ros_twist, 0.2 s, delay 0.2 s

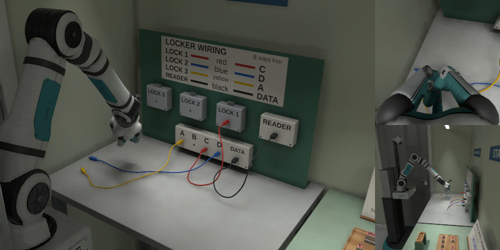R 661 206 124, 54 48 -69, -39 -58 -71, 32, tips 0 20 122, -21 6 83, 15 21 147, -15 21 147, 11 14 100. Base. Camera -394 -711 788, 77 48 -41, 53 -85 1

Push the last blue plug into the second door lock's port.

twist: {linear: {x: -0.058, y: 0.102, z: -0.016}, angular: {x: 0.00, y: 0.15, z: 1.03}}
gripper: {position: 0.037}
thumb: {thumb_x: 0.000, thumb_y: 0.000, thumb_z: 0.006}
index: {index_x: 0.000, index_y: 0.000, index_z: 0.000}
middle: {middle_x: 0.000, middle_y: 0.000, middle_z: 0.000}
ring: {ring_x: 0.000, ring_y: 0.000, ring_z: 0.000}
little: {little_x: 0.000, little_y: 0.000, little_z: 0.000}
cmd_vel: {linear: {x: 0.000, y: 0.000}, angular: {z: 0.00}}
